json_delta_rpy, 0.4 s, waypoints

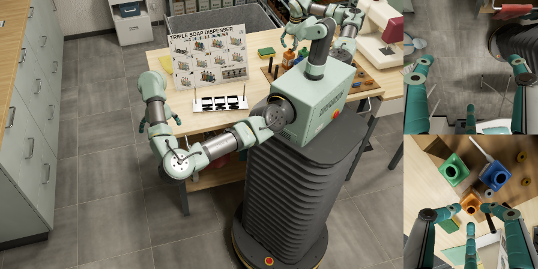R 449 -530 151, 0 0 -100, 2 100 0, 42, tips 0 -29 147, 25 15 146, -25 15 146. L 319 465 316, 0 0 -100, 0 -100 0, 142, tips 0 82 147, 71 -41 147, -71 -41 147. Base. Camera -417 913 1231, 51 -44 -74, -69 -72 -4

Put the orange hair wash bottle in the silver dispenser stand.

{"right": {"position": {"x": -0.3, "y": 1.6, "z": -25.5}, "rotation": {"roll": 0.0, "pitch": -0.1, "yaw": 0.0}, "grip": 0.30, "thumb": {"thumb_x": 0.0, "thumb_y": 0.2, "thumb_z": 0.2}, "index": {"index_x": 0.1, "index_y": 0.2, "index_z": 0.7}, "middle": {"middle_x": -0.1, "middle_y": 0.2, "middle_z": 0.7}}, "left": {"position": {"x": 0.0, "y": -0.1, "z": 0.0}}, "base": {"forward": -0.1, "left": -0.1, "turn_left": 0.0}}
